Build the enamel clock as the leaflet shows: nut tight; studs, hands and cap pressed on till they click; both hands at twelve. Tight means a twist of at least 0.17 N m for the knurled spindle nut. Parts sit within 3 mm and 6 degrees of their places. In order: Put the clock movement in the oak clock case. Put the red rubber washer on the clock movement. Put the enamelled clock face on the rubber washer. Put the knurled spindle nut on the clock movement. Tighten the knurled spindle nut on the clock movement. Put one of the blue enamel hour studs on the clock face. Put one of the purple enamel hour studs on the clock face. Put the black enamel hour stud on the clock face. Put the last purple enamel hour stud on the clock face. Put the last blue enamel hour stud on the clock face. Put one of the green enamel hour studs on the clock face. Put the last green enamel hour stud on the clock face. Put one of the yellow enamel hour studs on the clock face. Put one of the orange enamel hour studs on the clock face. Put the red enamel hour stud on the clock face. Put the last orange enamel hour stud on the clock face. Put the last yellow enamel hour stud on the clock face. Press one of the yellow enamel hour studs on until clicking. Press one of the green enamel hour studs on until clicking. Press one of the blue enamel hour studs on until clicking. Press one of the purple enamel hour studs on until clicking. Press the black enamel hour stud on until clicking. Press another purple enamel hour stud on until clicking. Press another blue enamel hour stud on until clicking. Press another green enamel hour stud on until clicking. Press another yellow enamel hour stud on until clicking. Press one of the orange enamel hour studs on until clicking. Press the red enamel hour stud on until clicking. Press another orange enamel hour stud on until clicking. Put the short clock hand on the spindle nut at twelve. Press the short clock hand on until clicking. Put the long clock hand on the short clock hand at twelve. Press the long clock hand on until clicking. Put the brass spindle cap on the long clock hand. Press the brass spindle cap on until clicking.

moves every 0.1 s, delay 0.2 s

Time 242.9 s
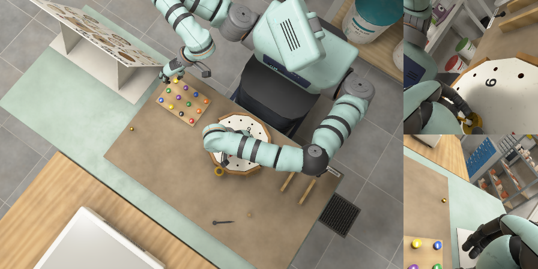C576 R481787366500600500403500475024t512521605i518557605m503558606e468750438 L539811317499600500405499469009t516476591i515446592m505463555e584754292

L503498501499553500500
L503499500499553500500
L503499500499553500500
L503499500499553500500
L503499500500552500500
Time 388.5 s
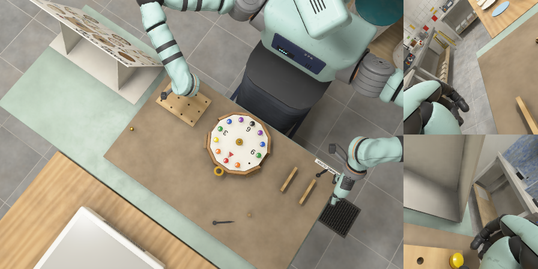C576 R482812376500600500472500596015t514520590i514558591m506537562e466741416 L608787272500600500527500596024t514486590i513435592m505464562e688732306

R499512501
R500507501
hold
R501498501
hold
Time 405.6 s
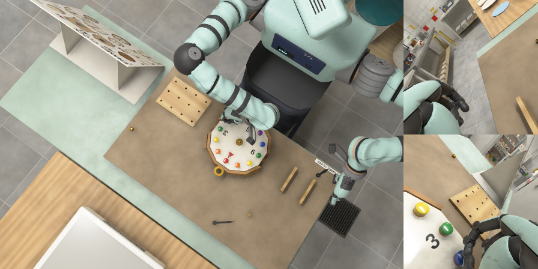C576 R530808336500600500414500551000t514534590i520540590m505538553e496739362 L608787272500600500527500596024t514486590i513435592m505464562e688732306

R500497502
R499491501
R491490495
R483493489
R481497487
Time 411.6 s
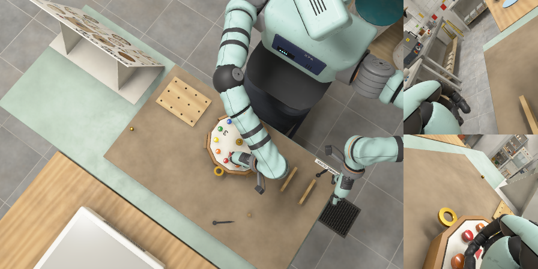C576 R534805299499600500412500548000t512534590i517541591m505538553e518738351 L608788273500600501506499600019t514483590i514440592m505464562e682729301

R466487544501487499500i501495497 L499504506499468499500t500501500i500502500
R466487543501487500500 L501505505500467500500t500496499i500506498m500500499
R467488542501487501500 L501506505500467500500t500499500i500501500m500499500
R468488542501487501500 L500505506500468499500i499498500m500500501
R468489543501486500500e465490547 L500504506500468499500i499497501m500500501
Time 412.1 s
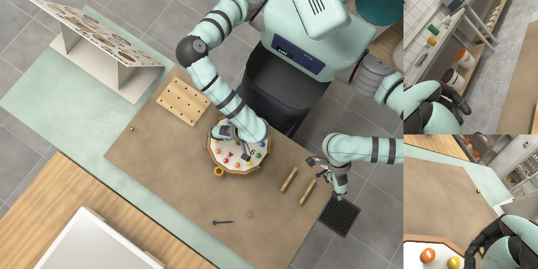C576 R516798321500600499403500525000t512534590i516541591m505538553e492727370 L608791275499600500447500585014t514480590i514444591m505464562e665723293

R467489544501486500500 L500504506500468500500
R465489544501487500500 L500505505500468500500
R465487544501487500500 L500505505500468500500
R467486544501487501500 L500505505500468500500
R468486543501487501500 L501504505500468500500
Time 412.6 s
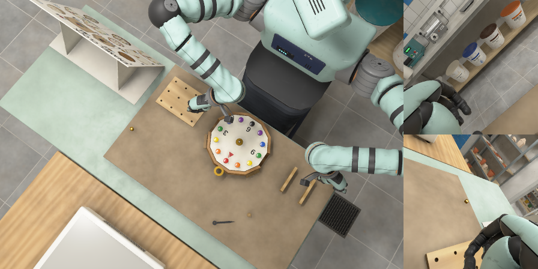C576 R498793344500600499400500499000t512534590i516541591m505538553e475721401 L608795278500600500408500538015t514480590i514441592m505464562e654725288

R470487540501487500500 L501504505500469500500
R477490532501490500500 L500505505500469500500
R484493523501493501500 L500506505500468500500
R492495511 L501506504501468500500
R498497503 L501506504501468500500
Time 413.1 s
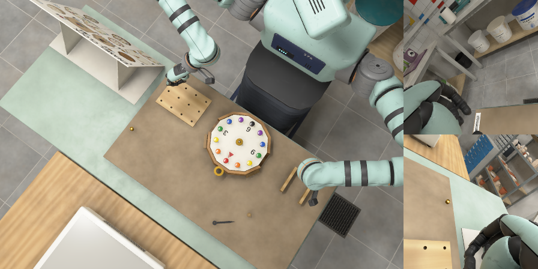C576 R483787364500600499403500477000t512534590i516541591m505538553e472725437 L608798281500600500402500478015t514480590i514441592m505464562e652732285

L501505504500468500500
L502505505500468501500
L501505506500468501500
L501505507500468500500
L501505506500468500500
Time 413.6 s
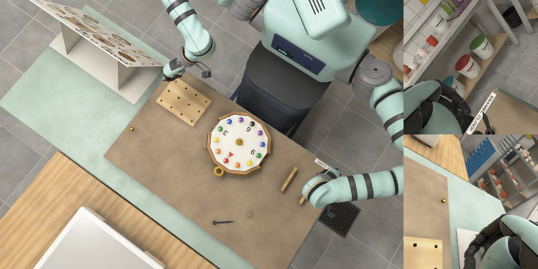C576 R481786366500600500403500475000t512534590i516541591m505538553e473725438 L608801282500600501429500429015t514480590i514441592m505464562e656739284

L501505505500468500500
L501505504500468500500
L501505504500468501500
L501505505500468501500
L501504505500468500500
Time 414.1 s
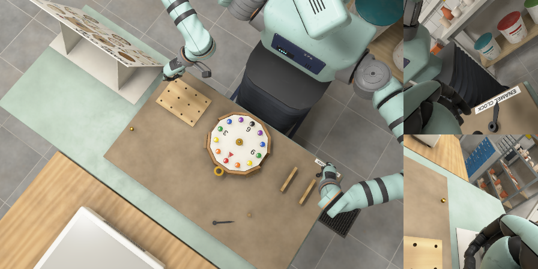C576 R481786366500600500403500475000t512534590i516541591m505538553e473725438 L608805285500600500483500401015t514480590i514441592m505464562e667745286

L501505505500468500500
L501505506500469501500
L501504505500472501500
L501503504500477500500
L501501502499487500500
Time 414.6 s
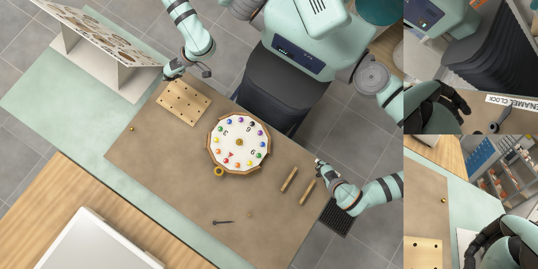C576 R481786366500600500403500475000t512534590i516541591m505538553e472725438 L608808287500600500547500412015t514480590i514441592m505464562e680744295

hold
hold
hold
hold
hold
R501498501 L501499502
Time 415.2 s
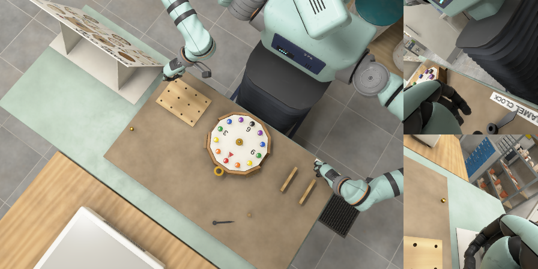C576 R481786366500600500403500475000t512534590i516541591m505538553e472725438 L608809288500600500561500421015t514480590i514441592m505464562e683743297

hold
hold
hold
L500506501
L500514501
L499518501
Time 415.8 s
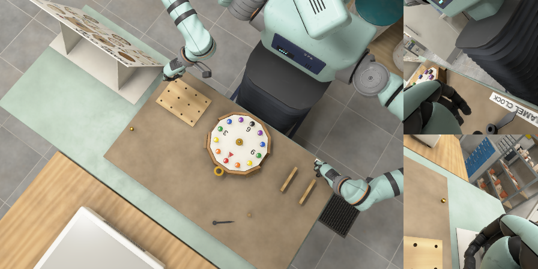C576 R481786366500600500403500475000t512534590i516541591m505538553e472725438 L608811288500600500561500421015t514480590i514441592m505464562e683743296

L499519501500500500500e494506494
L500515501e494503495
L501509501500500500500e497503497
L500503501
hold
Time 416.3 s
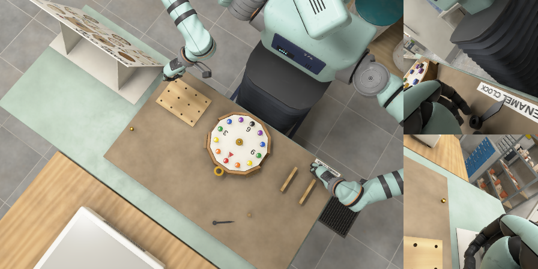C576 R481786366500600500403500475000t512534590i516541591m505538553e472725438 L608819288500600500561500421015t514480590i514441592m505464562e680746294

hold
hold
Lt501495500i501505500
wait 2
Li500505500
Lt500498500
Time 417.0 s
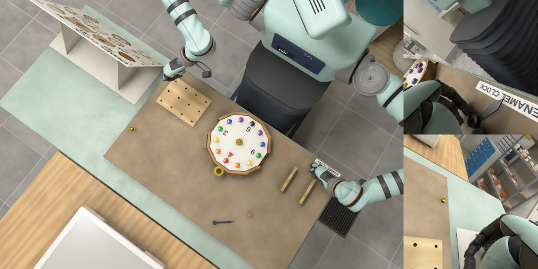C576 R481786366500600500403500475000t512534590i516541591m505538553e472725438 L608820288500600500561500421009t514477591i515445591m505464562e680746294

Li500505500
Lt500497500i500505500
Lt500499500i500501500
Lt500499499i500501499
Lt501497498i501503498m500500498
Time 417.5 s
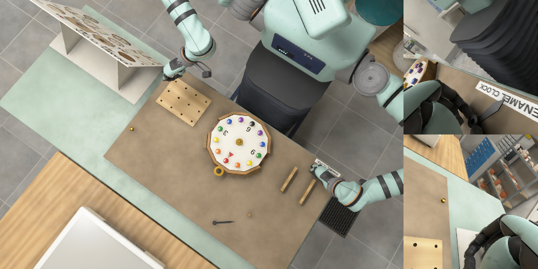C576 R481786366500600500403500475000t512534590i516541591m505538553e472725438 L608820288500600500561500421005t514474591i515450592m505464562e680746294

Lt501495497i501505497m500500497
L501493501
L501482503t500497499i500504499m500500497
L496474505500505500500t500499500i500502500m500500497
L488470507500514500500
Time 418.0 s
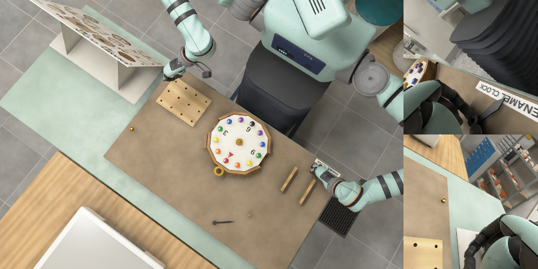C576 R481786366500600500403500475000t512534590i516541591m505538553e472725438 L608818288500600500561500421003t515473590i515451591m505464560e681745295

L481474509500522500500t500498499i500503499m500500498
L475484510500528500500t500497499i501504498m500500498
L472492512500531500500i500503499
L473495514500532500500m500499498
L474495514500532500500t501496498i501504498
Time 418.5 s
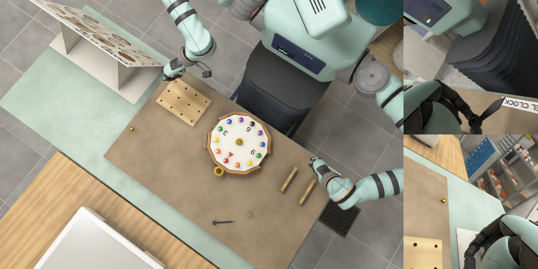C576 R481786366500600500403500475000t512534590i516541591m505538553e472725438 L600807292500600500534500406004t515474590i515451591m505464556e672746289

L473494514500531500500m500499498e448501485
L472494513500531500500t500495498i501505497e445497489
L471495513500532500500e445496493
L471496513500532500500t500494498i501506497m500500499e445494498
L472496512500532500500
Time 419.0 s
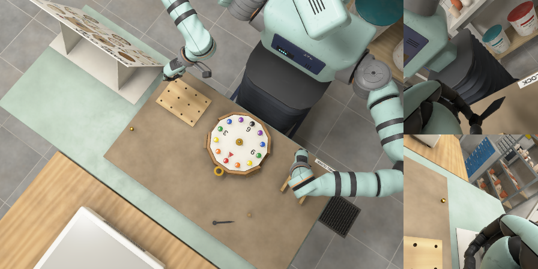C576 R481786366500600500403500475000t512534590i516541591m505538553e473725438 L585804298500600500473500404004t515473590i515451591m505462554e646747280

L473496511499531501500
L473497512499531501500
L473496513500532500500
L473495513500532500500
L473495513500532501500
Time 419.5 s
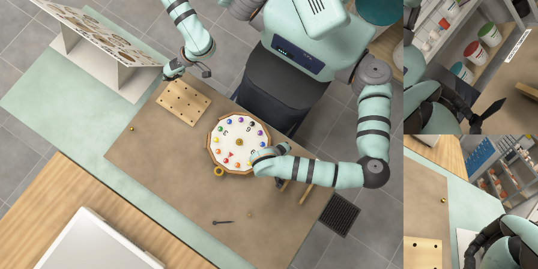C576 R481786366500600500403500475000t512534590i516541591m505538553e473725438 L567803305500600500419501441003t515473590i515452591m505462553e612741284

L473496513499532501500i501505498
L474497514499531501500t501494498i501506498
L474497514500532501500
L474496513500532501500i501506497
L474495512500532501500
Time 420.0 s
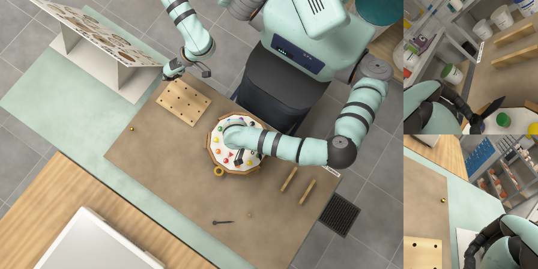C576 R481786366500600500403500475000t512534590i516541591m505538553e473725438 L553802312501600500400501492003t515473590i515452591m505462553e594734295

L478498510500527501500
L485503507500519501500
L492504503500511501500
L498502501i501505498
Lt500496498i500503498
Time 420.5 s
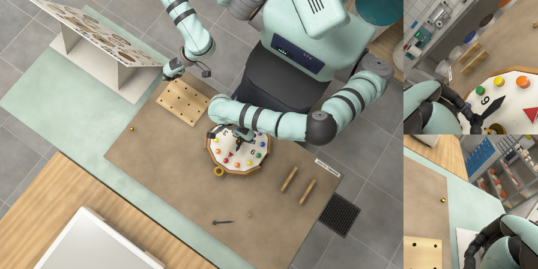C576 R481786366500600500403500475000t512534590i516541591m505538553e473725438 L540801318501600500410501543003t515473591i515452592m505462553e582728308

Lt500497499m500500501
Lm500500502
Lm500501503
hold
L503498500
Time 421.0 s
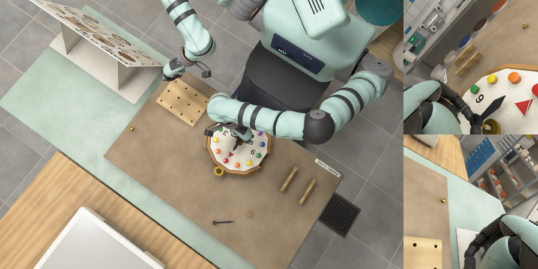C576 R481786366500600500403500475000t512534590i516541591m505538553e473725438 L539802318500600500411500546004t515473591i515452591m505462554e581729309

hold
hold
L501499500
hold
L502500500500501500500
L502503501500502500500
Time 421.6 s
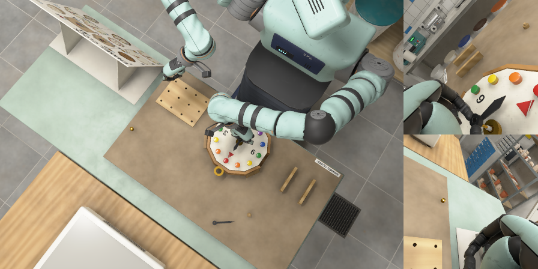C576 R481786366500600500403500475000t512534590i516541591m505538553e472725438 L539802318500600500411500546003t515473591i515452591m505463556e581729308

L502507502500503500500
L502509502
L502509501
L502505500
L502501499
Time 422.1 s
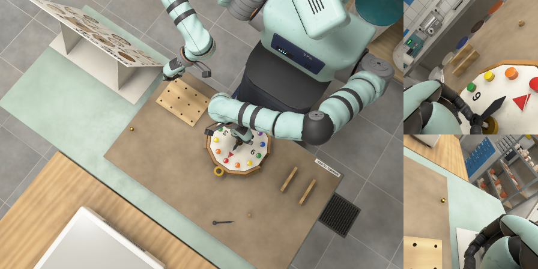C576 R481786366500600500403500475000t512534590i516541591m505538553e472725438 L539806318501600500413500549003t515473591i515452591m505463556e580731308

L503500499
hold
L502499501
L502499502i501502499
L501499501
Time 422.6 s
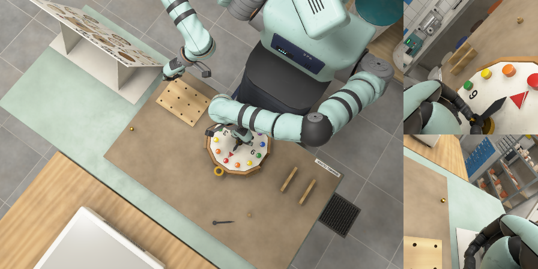C576 R481786366500600500403500475000t512534590i516541591m505538553e472725438 L540807318500600500413500549003t515474591i515452591m505463556e580732308

hold
L501499499i500503499
hold
L502500499
hold
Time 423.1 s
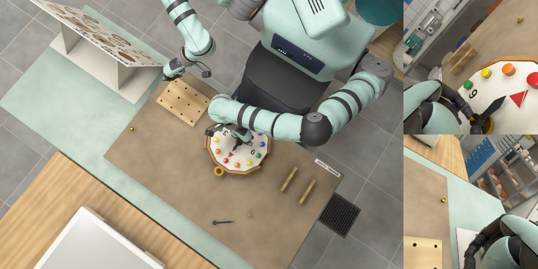C576 R481786366500600500403500475000t512534590i516541591m505538553e472725438 L540808318501600500413500549003t514473591i516452591m505463556e580732308

L501499500
hold
hold
L501500500t501497499i500502499
L501502500t500499500i500501500
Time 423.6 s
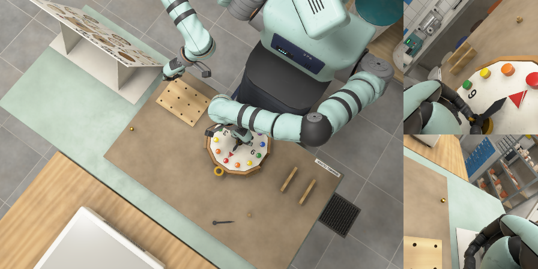C576 R481786366500600500403500475000t512534590i516541591m505538553e472725438 L540808318501600500413500549003t514473591i515452592m505463556e580732308

Lt500501500i500499500
Lt500502500i500499500
Lt500502500i500498500
Lt500503500i500497500
Lt500506500i499493499m500500501
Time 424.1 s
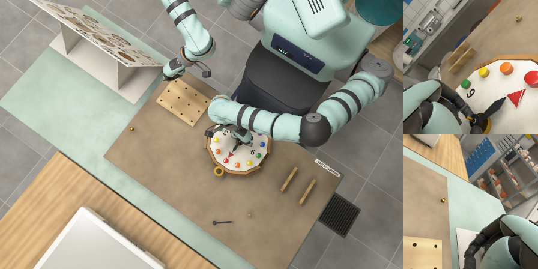C576 R481786366500600500403500475000t512534590i516541591m505538553e473725438 L539809318501600500413500549005t514475591i515451592m505463556e580733308

Li499492500m500500504
Lt500503500m500500505
hold
L501497500m500500503
L499492497
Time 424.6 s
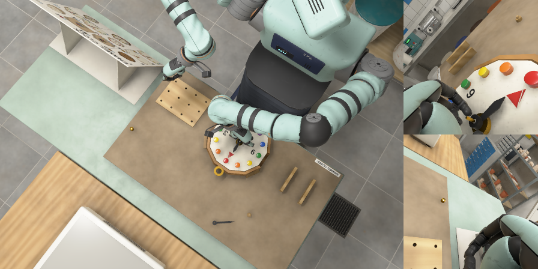C576 R481786366500600500403500475000t512534590i516541591m505538553e472725438 L539809318500600500413500549015t514481591i514443592m505464559e580733308

L496488493
L492493487
L488501483
L490508487500501501500
L495512493
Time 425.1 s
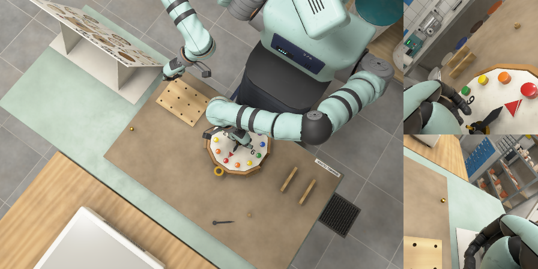C576 R481786366500600500403500475000t512534590i516541591m505538553e472725438 L536806313501600500413500549015t514481591i514442592m505464562e579732309

L498509498
L499502501
hold
hold
hold
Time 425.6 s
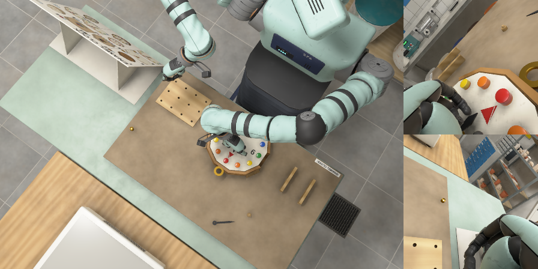C576 R481786366500600500403500475000t512534590i516541591m505538553e473725438 L533810311500600500413500550015t514481591i514442592m505464562e577735310

L500499500500499500500
L499499501
L499499501
L499498501
hold
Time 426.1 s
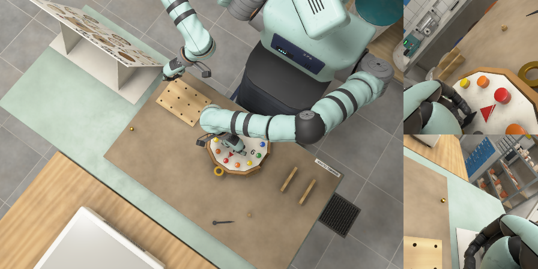C576 R481786366500600500403500475000t512534590i516541591m505538553e472725438 L532811311500600500413500549015t514481591i514442592m505464562e577736311

hold
L503496499
L506493499
L510489505
L514486511
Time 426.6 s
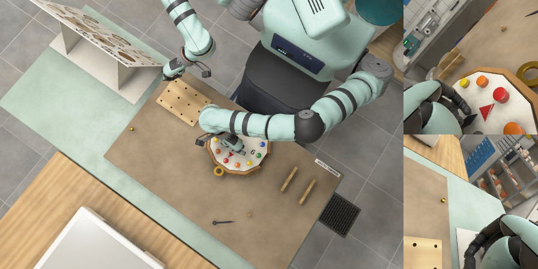C576 R481786366500600500403500475000t512534590i516541591m505538553e473725438 L532810311500600500413500549015t514481591i514442592m505464562e577734310

L515490515
L514496515
L508498510
hold
hold
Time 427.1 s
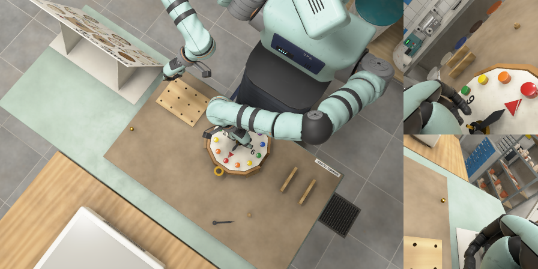C576 R481786366500600500403500475000t512534590i516541591m505538553e473725438 L538806316500600500413500549015t514481591i514442592m505464562e580730309

L502499500
R502498500 Lt500497500i500503500
Lt501491500i501505500
Lt501489500i501505500
Li500505500
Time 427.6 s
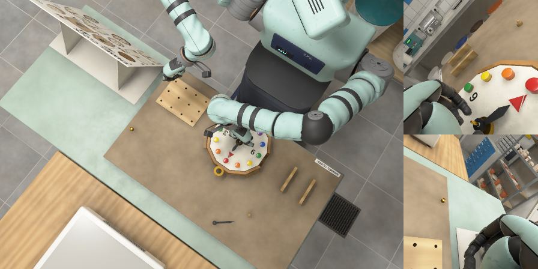C576 R481786366500600500403500475000t512534590i516541591m505538553e472725438 L539806317500600500413500549013t514479591i514443592m505464562e580730309

Lt500500499i500505500
Li501505500
Lt500502500
Lt500499500i500502500
Lt500501500
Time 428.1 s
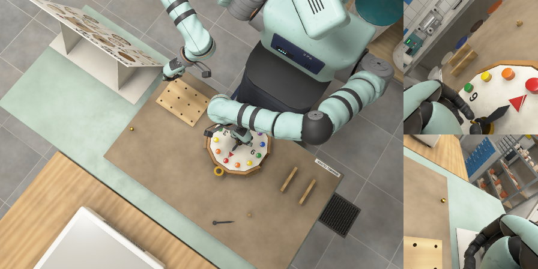C576 R481786366500600500403500475000t512534590i516541591m505538553e472725438 L539806317500600500413500549003t515473590i515451592m505464562e580730309

Lt500498499i500503499
Lt500498500i500500499
L502499500t500498499i500501499
Lt500498500i500499500
L502501500
L502502501
L501503501
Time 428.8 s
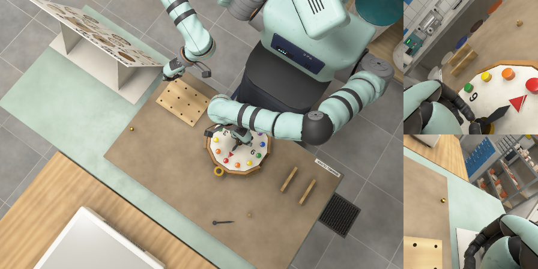C576 R481786366500600500403500475000t512534590i516541591m505538553e472725438 L539806317500600500413500549000t515470590i515452591m505464562e580730308

L501503501e497508499
hold
L502501500500501500500
Lt500500501
Li499499502
